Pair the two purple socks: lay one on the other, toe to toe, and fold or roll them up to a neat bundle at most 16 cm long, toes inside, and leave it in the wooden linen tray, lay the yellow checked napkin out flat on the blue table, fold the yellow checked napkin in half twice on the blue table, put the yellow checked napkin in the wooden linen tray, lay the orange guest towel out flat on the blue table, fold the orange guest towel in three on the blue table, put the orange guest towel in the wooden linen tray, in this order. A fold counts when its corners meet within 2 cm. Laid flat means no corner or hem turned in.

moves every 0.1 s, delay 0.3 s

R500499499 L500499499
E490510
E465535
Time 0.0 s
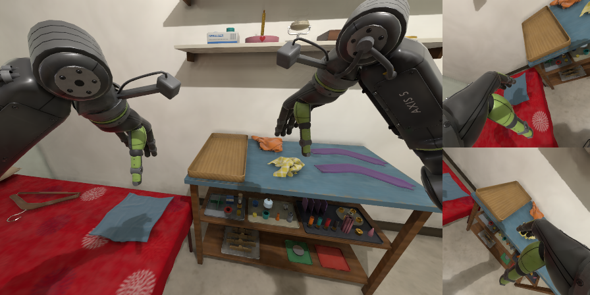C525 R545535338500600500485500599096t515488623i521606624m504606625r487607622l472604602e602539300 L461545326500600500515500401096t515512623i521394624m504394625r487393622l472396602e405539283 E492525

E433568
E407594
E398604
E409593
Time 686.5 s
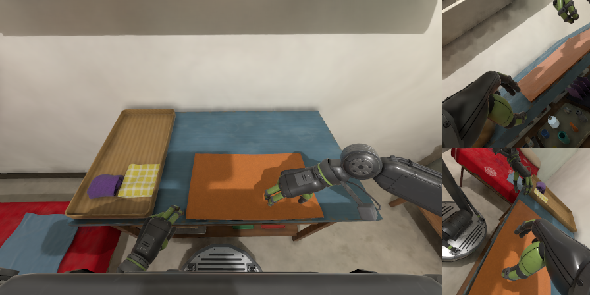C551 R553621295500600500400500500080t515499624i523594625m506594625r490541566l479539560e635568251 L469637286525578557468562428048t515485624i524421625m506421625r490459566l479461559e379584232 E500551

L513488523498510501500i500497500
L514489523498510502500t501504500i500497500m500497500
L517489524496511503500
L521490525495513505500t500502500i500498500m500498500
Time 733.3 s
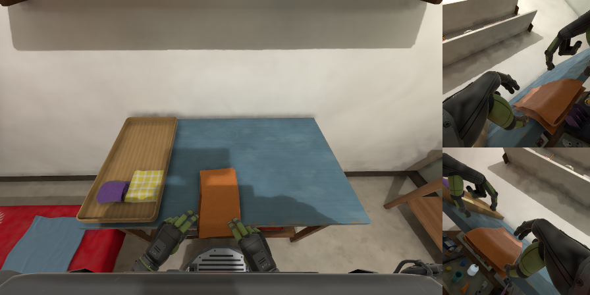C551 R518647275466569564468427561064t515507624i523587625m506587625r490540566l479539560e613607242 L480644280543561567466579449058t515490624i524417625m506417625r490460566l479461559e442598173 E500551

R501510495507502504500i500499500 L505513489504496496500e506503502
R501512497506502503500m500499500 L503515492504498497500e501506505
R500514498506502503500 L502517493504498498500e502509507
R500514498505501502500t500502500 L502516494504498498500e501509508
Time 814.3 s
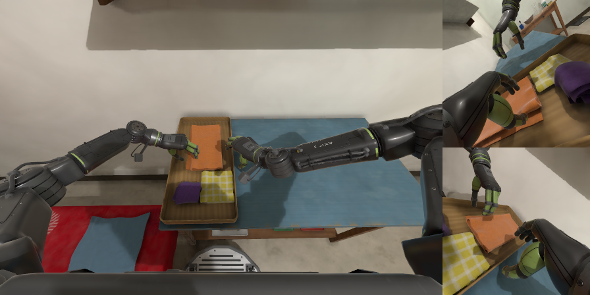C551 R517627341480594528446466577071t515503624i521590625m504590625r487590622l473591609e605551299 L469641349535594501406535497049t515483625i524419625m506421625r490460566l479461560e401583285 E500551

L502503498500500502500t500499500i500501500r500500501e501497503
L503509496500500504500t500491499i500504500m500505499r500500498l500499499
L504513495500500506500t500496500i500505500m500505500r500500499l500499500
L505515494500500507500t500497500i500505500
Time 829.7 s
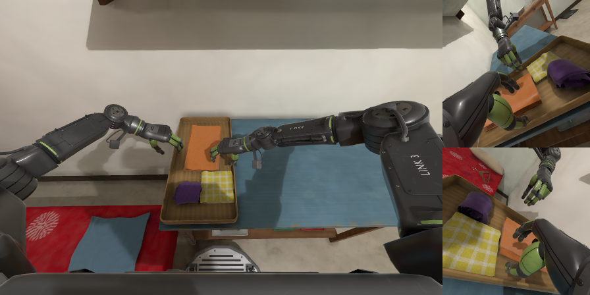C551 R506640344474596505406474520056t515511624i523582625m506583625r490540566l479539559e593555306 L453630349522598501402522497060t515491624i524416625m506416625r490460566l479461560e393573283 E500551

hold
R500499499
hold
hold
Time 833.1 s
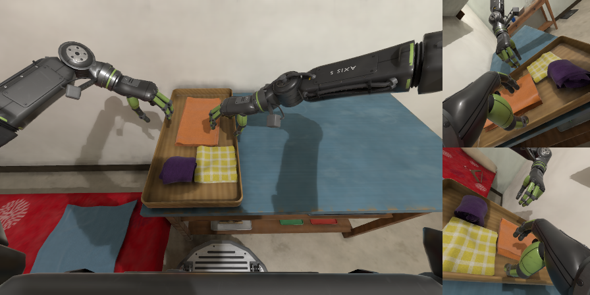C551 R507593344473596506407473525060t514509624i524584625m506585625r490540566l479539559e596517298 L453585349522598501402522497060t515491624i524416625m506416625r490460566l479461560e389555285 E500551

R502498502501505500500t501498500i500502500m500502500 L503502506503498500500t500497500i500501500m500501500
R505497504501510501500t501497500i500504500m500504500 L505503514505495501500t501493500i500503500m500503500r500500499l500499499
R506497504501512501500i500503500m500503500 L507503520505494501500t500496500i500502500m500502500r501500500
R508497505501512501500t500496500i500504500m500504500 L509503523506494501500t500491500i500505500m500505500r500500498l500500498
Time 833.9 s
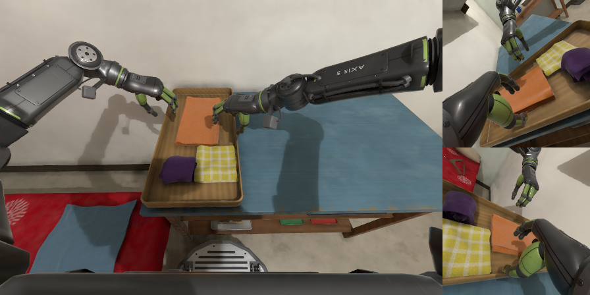C551 R511591348475596514415471545070t515504624i524590625m506590625r490540566l479539559e596513295 L457587363519597513403521489047t515482624i524420625m506420625r490460565l479461559e393556289 E500551

R510495508501512501500 L511505532506494500500i500502500m500502500e519500517
R510495510501512501500t500496500i500504500m500504500 L510505532506494501500i500501500m500501500
R510494510501511500500 L510505530506494501500t500495500i500503500m500503499
R510495509501511500500t500497500i500504500m500504500 L510506529506495501500t500497500i500504500m500504500
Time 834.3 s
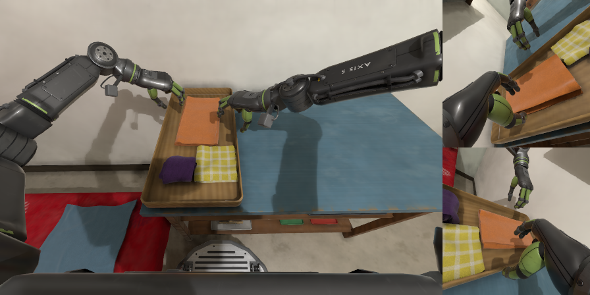C551 R515589352476595519425469559077t515500624i524593625m506593625r490540566l479539559e595509293 L461590377517596522404521482046t515483624i524422625m506422625r490460566l479461559e401556296 E500551

R509495509501512500500i500502500 L509507527506495501500t500494499m500503499
R510495509500512501500t500497500i500503500m500503500 L508507523506494501500t500499500i500503500m500504500
R509494510501512501500 L506507519506494501500t500495500i500502500m500502500
R510494509501512500500t500496500i500503500m500503500e496496500 L505507515506495501500t500500501m500502501
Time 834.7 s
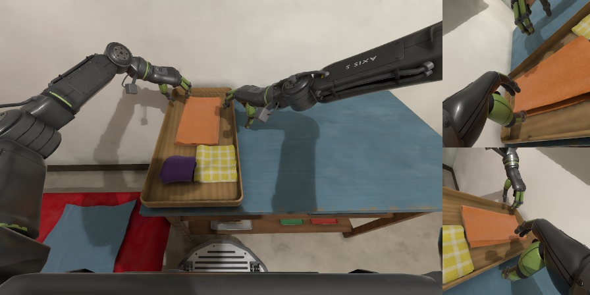C551 R519587357480595524437469571085t515497624i524597625m507597625r490540566l479539559e593505291 L465593390514594531405522476037t515478624i524426625m506426625r490460566l479461559e409557302 E500551

R509495508501512500500 L503507512504497500500t500496500i500503500m500502500
R509495508501511500500t500497500i500503500m500504500 L502508510502498500500t500501500i500501500m500501500
R508496508501511500500e495498501 L502510509
R507495507501512501500t500497499i500503499m500504500 L501511508
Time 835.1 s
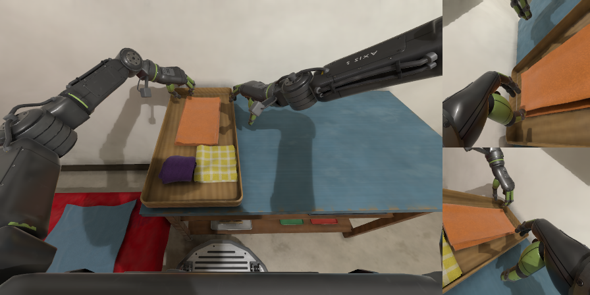C551 R522586361483595528449467580092t515493624i524600625m507600625r490540566l479539559e592503291 L466596397511592537407523472033t515477625i524428625m506428625r490460566l479461559e414559304 E500551

R506496506501512501500e498502502 L501511506
R506496506501512500500t500497499i500503499m500503500e500505504 L502509505t500499500i500501500
R505497505500512500500e501507505 L501507504t500499500m500501500
R504497503500511501500 L501506503
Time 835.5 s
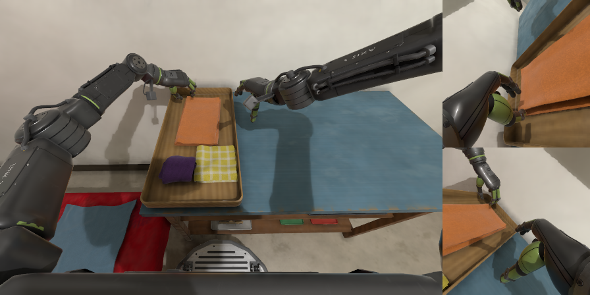C551 R526584365488594532466466588096t515490623i524604624m507604625r490540566l479539559e590502291 L466602401511592538407523471034t515477624i524429625m506429625r490460566l479461559e419561306 E500551

R502499501501507500500e500505504
hold
R500499499500500500500
hold
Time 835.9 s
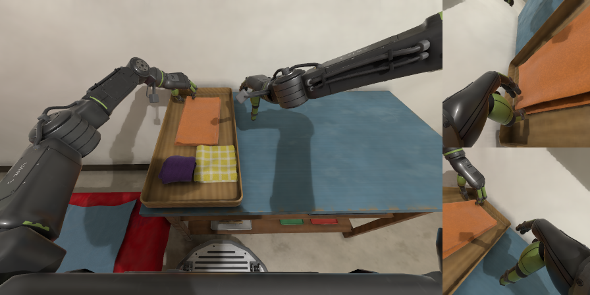C551 R527584366492594534478465591096t515488623i524606624m507606625r490540566l479539559e590504292 L467604402511592538407523471032t515476624i524430625m506429625r490460566l479461559e423562307 E500551

L501499499
hold
hold
hold
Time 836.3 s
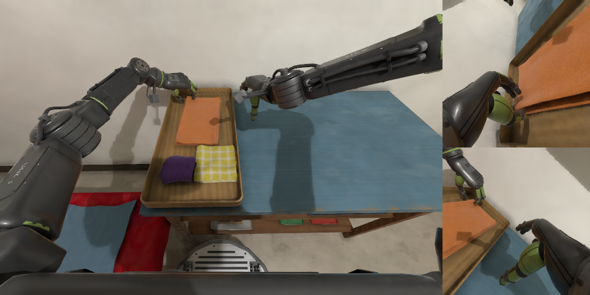C551 R527584366492594533478466591096t515488623i524606624m507606625r490540566l479539559e591505293 L467604402511592538407523471032t515476624i524430625m506430625r490460566l479461559e423563307 E500551

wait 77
L500501499
L500503499
L500504499
L500504499
L500504499
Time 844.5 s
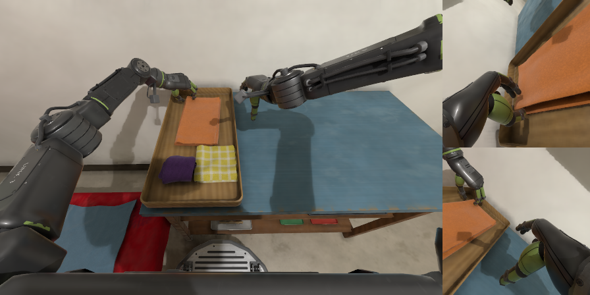C551 R527584366492594533478465591096t515488623i524606624m507606625r490540566l479539559e591505293 L467605403511592538407523471032t515476624i524430625m506430625r490460566l479461559e423563307 E500551

L501503499
Lt500495499i500503499m500502499
L502498499t500496500i500505500m500504500
L502497499t500496500m500504500
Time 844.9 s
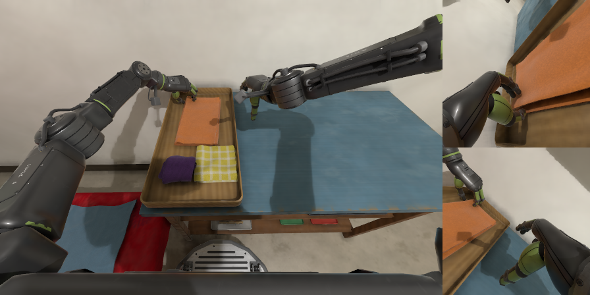C551 R527584366492594533478466591096t515488623i524606624m507606625r490540566l479539559e591505293 L467607403511592538407523471032t515476624i524430625m506430625r490460566l479461559e424564307 E500551

L503498499t500497501i500503501m500504501
L503498499t500497500i500504500m500504500
L503498499t500494498i500504499m500503499r500500499
Lt501486496i499508498m500507498r500500497l500500498
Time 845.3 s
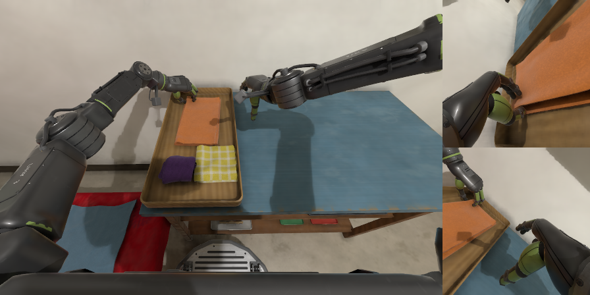C551 R527584366492594533478465591096t515488623i524606624m507606625r490540566l479539559e591505293 L468607403511592538407523471023t515472624i524434626m506434625r490460566l479461559e424564307 E500551

L502498499t501481494i499510497m500509497
L502498500r500500497l501500497
Li499506498m499505498r500500497
L501498499t501489496m499505498l501499498
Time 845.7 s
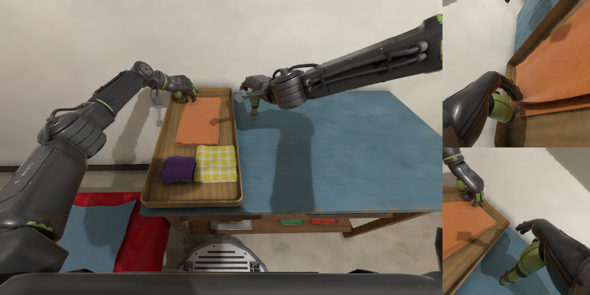C551 R527584366492594533478465591096t515488623i524606624m507606625r490540566l479539559e591505293 L468607403511592538407523471004t516460622i523442624m506441623r490460564l479461558e425564308 E500551

L501498499i499507498r500500497l500500498
L501498499m500505498l500500498
Lt501489496i499508498m500506498r500499497l500500498
Ll500499498
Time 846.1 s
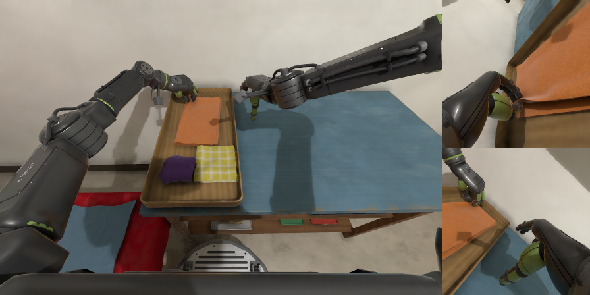C551 R527584366492594533478465591096t515488623i524606624m507606625r490540566l479539559e591505293 L469607403511592538407523471002t516459622i523442624m506442623r490460560l479460555e425564308 E500551

Lt501488496r500499498l500499498
Li499508497m500506498r500499498
Lt501487495i499509497l500499499
Lm500507497r499499499l500499499
Lt501486495r499499499
hold
Li498509497
Li498510497m499507497
Lr500499500
hold
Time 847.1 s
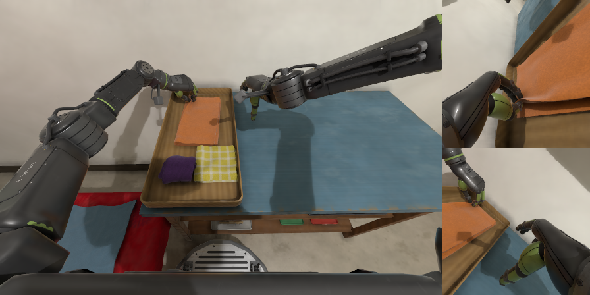C551 R527584366492594533478465591096t515488623i524606624m507606625r490540566l479539559e591505293 L469606403511592538407523471001t516460623i524443625m506443624r490457556l478458551e426564308 E500551

Lt501485494m500508497
Li498510496
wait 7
L500496498
L500492498
L499491499
L499492499
L498494498
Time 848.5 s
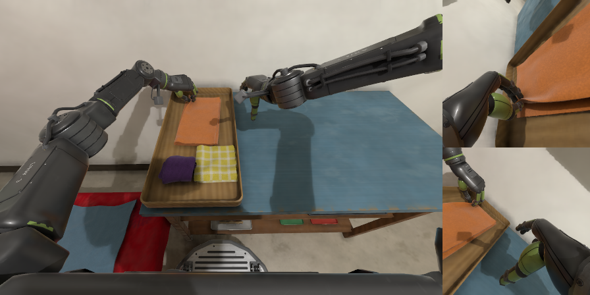C551 R527584366492594533478466591096t515488623i524606624m507606625r490540566l479539559e591505293 L469606403511592538407523471001t517460623i524443625m507444625r490457556l478458551e425563308 E500551

L498496498
L497497499
L497498499
L497498499
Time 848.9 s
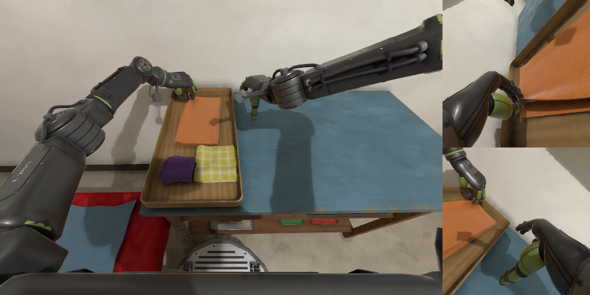C551 R527584366492594533478465591096t515488623i524606624m507606625r490540566l479539559e591505293 L468603403511592538407523471001t517460623i524443625m507444625r490457556l478458551e424562308 E500551

hold
L499498499
hold
hold
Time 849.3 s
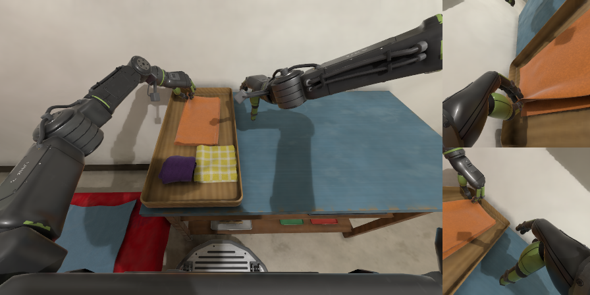C551 R527584366492594533478465591096t515488623i524606624m507606625r490540566l479539559e591505293 L467603403511592538407523471001t517460623i524443625m507444625r490457556l478458551e424562308 E500551

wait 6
L500500498
L499502498
L498503499
L498503499
L499503499
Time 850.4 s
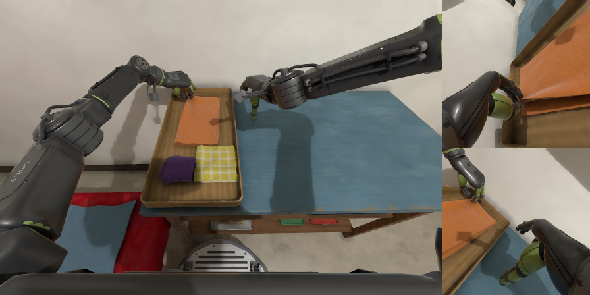C551 R527584366492594533478465591096t515488623i524606624m507606625r490540566l479539559e591505293 L467603403511592538407523471001t517460623i524443625m507444625r490457556l478458551e424562308 E500551

L498502499
L499501498t500489496i498507497m499505497r500501502l500501501
L499499497t499501500i499499499m499498500r500503504l501502505
L498498497t498509501i499494500m499493501r500501506l500501505
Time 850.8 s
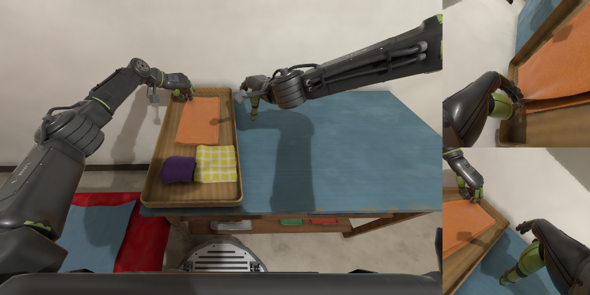C551 R527584366492594533478466591096t515488623i524606624m507606625r490540566l479539559e591505293 L466605403511592538407523471001t517460623i524443625m507444625r490457556l478458551e424563308 E500551

L496497497t498511501i500494500m500493500r500501504l500501504e497496500
L495497497t499515501i500489500m500489500
L495495497t500507500i500494500m500495500r500500502l500500502
L495495497t500509500i500491500m500491500r500500502
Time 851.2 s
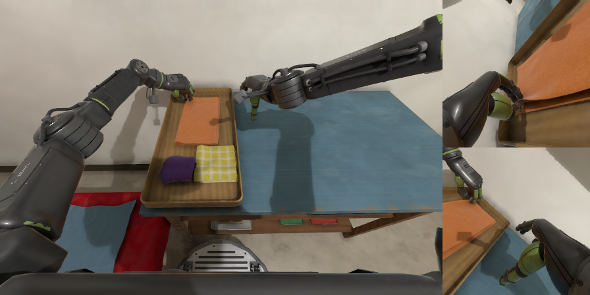C551 R527584366492594533478465591096t515488623i524606624m507606625r490540566l479539559e591504293 L465605403511592538407523471010t515464624i523440625m506440625r490459561l478460556e422563307 E500551

L495492497t500505500i500495500m500495500r500500502l501500502
L497490495499499500500t500507500i500493500m500493500r500500502
L500488493498498499500t500505500i500495500m500495500
L500486492498497498500t500505500i500495500m500495500l500500501
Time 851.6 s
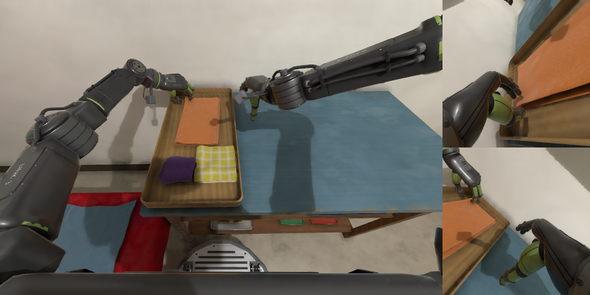C551 R527584366492594533478465591096t515488623i524606624m507606625r490540566l479539559e591505293 L463604402511592538407523471032t515476624i524430625m506430625r490459564l478460558e420562306 E500551

L499485491498496498500t500505500i500495500m500495500r500501501
L499484490497496499500t500504500
L500485490497497499500t500505500i500496500m500495500
L500487491497497498500m500497500
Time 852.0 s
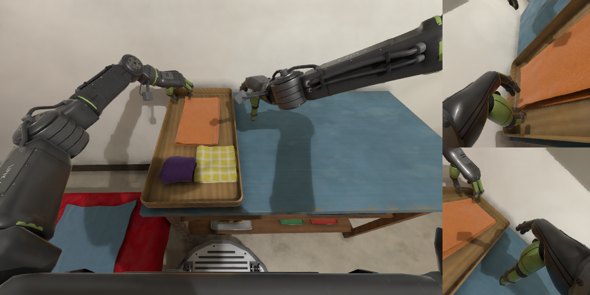C551 R527584366492594533478465591096t515488623i524606624m507606625r490540566l479539559e591505293 L462599399511593536408524467045t515483624i524423625m506423625r490459565l479461559e415560304 E500551

L500489493498497498500
L500493496
L501497498
hold
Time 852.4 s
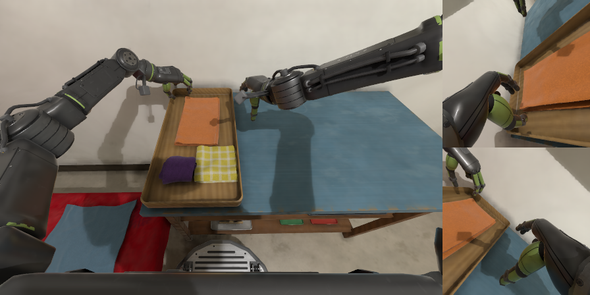C551 R527584366492594533478465591096t515488623i524606624m507606625r490540566l479539559e591505293 L462594396512594533411524462055t514488624i524419625m506418625r490460566l479461560e410558302 E500551

hold
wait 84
R502497496500499500500 L497495495498500499500t501503500i500496500m500497500
R504496493500497500500e510502495 L494491490497500499500t501505500i500494500m500495500
R506495491499496500500e514504493 L492487486497499499500t500506500i500494500m500494500e488491494
